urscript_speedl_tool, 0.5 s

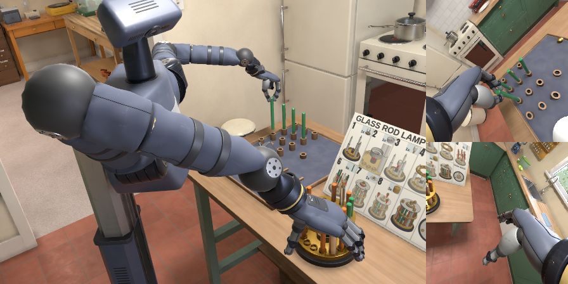R 142 552 541, 0 100 0, 100 0 -3, 96, tips 15 -12 123, 21 106 124, 4 106 125, -13 107 122, -28 104 102. L 172 683 1530, 0 100 -1, -92 0 -39, 6, tips 16 -36 124, 24 -57 125, 6 -56 126, -10 -41 57, -21 -40 52. Base. Camera 892, -5 49 87, 99 11 0

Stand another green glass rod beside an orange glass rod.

speedl(in_tool([0.000, 0.000, 0.000, 0.00, 0.00, 0.00]), a=5) # right
rq_move(0) # right
set_thumb([0.000, 0.000, 0.000]) # right
set_index([0.000, 0.000, 0.000]) # right
set_middle([0.000, 0.000, 0.000]) # right
set_ring([0.000, 0.000, 0.000]) # right
set_little([0.000, 0.000, 0.000]) # right
speedl(in_tool([0.121, 0.036, -0.053, 0.01, 0.00, 0.31]), a=5) # left
rq_move(255) # left
set_thumb([0.002, 0.002, 0.001]) # left
set_index([0.000, 0.000, 0.000]) # left
set_middle([0.000, 0.000, 0.000]) # left
set_ring([-0.002, -0.002, -0.002]) # left
set_little([0.000, 0.000, 0.000]) # left
set_base([0.000, 0.000, 0.000])
